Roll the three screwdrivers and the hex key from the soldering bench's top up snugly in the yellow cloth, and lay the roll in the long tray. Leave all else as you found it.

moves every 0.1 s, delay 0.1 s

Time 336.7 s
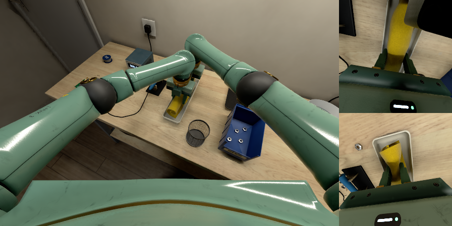C558 R525629372494600504590507457021e558565304 L512629345497600501591503458041e455567303 E500558

R498505499503500506500 L498505500503500506500
R499506500503500506500 L499504500503500506500
R499506500502500506500 L500504500503500506500
R500499500500500500500 L500499500500500500500
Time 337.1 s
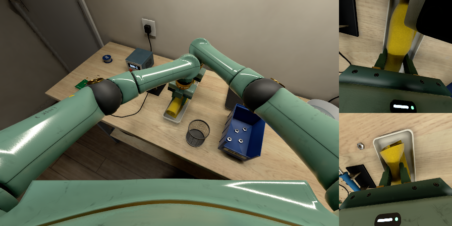C558 R524631372485599508589517458022e563569303 L512631346488599506590513458041e459567302 E500558

R501498499499500497500
hold
hold
hold
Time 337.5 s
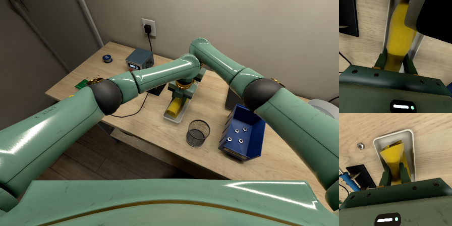C558 R524630372488599507589514458021e563568303 L512631345491599505590510458041e458567302 E500558

hold
hold
hold
hold
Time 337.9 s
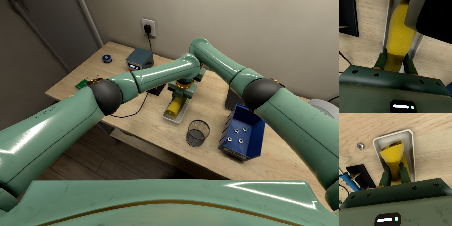C558 R524630372488599507590514458021e563568303 L512631345491599505590510458041e458567302 E500558

R500500500500500500514
R499500499500500500508
R499500498 L500499500
R500500498500500500505
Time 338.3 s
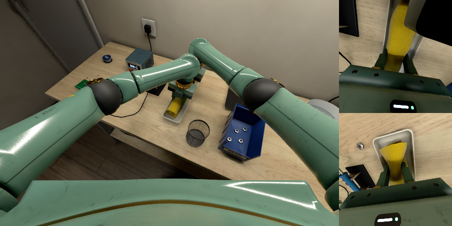C558 R524631371488599507589514458030e563568303 L512631346491599505590511458041e458567302 E500558

hold
hold
hold
hold
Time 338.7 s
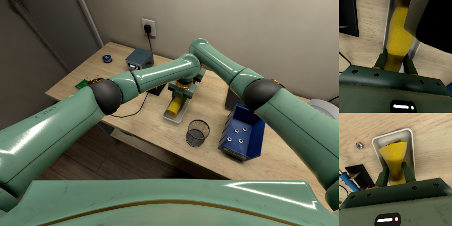C558 R524631371488599507589514458037e563569303 L512630346491599505590511458041e458567302 E500558

hold
hold
hold
hold
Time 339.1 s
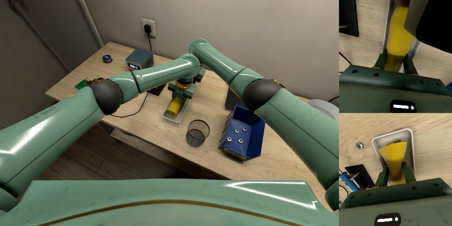C558 R524631371488599507589514458037e563568303 L512630346491599505590511458041e458567302 E500558

hold
hold
hold
hold
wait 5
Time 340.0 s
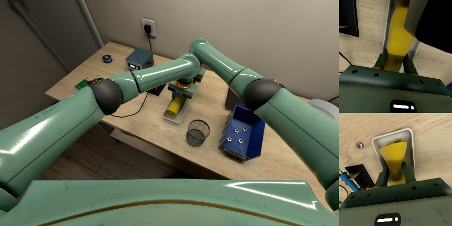C558 R524631371488599507589514458037e563568303 L512630346491599505590511458041e458567302 E500558

hold
hold
hold
hold
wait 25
